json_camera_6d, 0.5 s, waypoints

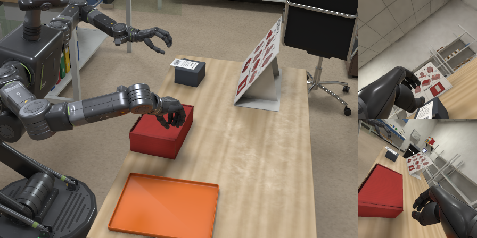R -32 15 1567, 13 72 68, 63 -59 50, 4, tips 15 37 125, 21 56 125, 4 56 125, -13 57 122, -27 59 109. L -59 -311 2102, 75 65 9, -57 58 58, 30, tips 15 -24 124, 21 -69 125, 4 -69 125, -12 -70 122, -28 -72 109. Base. Camera 1017, 4 -85 -53
{"right": {"position": [-0.032, 0.015, 1.567], "rotation": [-0.766, -0.364, 0.530, 0.629, -0.593, 0.503], "gripper": 0.004, "thumb": [0.015, 0.037, 0.125], "index": [0.021, 0.056, 0.125], "middle": [0.004, 0.056, 0.125], "ring": [-0.013, 0.057, 0.122], "little": [-0.027, 0.059, 0.109]}, "left": {"position": [-0.059, -0.311, 2.102], "rotation": [-0.324, 0.490, -0.809, -0.574, 0.578, 0.580], "gripper": 0.030, "thumb": [0.015, -0.024, 0.124], "index": [0.021, -0.069, 0.125], "middle": [0.004, -0.069, 0.125], "ring": [-0.012, -0.070, 0.122], "little": [-0.028, -0.072, 0.109]}, "base": [0.000, 0.000, 0.000]}

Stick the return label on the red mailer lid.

{"right": {"position": [-0.033, 0.012, 1.568], "rotation": [-0.766, -0.363, 0.530, 0.629, -0.593, 0.502], "gripper": 0.004, "thumb": [0.015, 0.037, 0.125], "index": [0.021, 0.057, 0.125], "middle": [0.004, 0.056, 0.125], "ring": [-0.013, 0.056, 0.122], "little": [-0.027, 0.059, 0.109]}, "left": {"position": [-0.060, -0.311, 2.104], "rotation": [-0.325, 0.490, -0.809, -0.574, 0.578, 0.580], "gripper": 0.031, "thumb": [0.015, -0.024, 0.124], "index": [0.021, -0.070, 0.125], "middle": [0.004, -0.070, 0.125], "ring": [-0.012, -0.069, 0.122], "little": [-0.027, -0.072, 0.109]}, "base": [-0.046, 0.082, -0.021]}
